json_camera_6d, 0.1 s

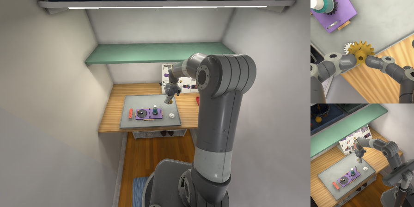R 121 -28 850, -1 61 79, 53 -67 52, 14, tips 0 -22 159, 30 95 176, 0 15 161, -30 95 176. Base. Camera 786, 0 -66 -75
{"arm": {"position": [0.121, -0.028, 0.850], "rotation": [-0.845, -0.427, 0.322, 0.535, -0.666, 0.519], "gripper": 0.014, "thumb": [0.000, -0.022, 0.159], "index": [0.030, 0.095, 0.176], "middle": [0.000, 0.015, 0.161], "ring": [-0.030, 0.095, 0.176]}, "base": [0.000, 0.000, 0.000]}

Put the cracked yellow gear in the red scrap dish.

{"arm": {"position": [0.172, -0.034, 0.868], "rotation": [-0.845, -0.425, 0.324, 0.534, -0.674, 0.510], "gripper": 0.000, "thumb": [0.000, -0.015, 0.155], "index": [0.030, 0.095, 0.176], "middle": [0.000, 0.005, 0.155], "ring": [-0.030, 0.095, 0.177]}, "base": [0.000, 0.000, 0.000]}
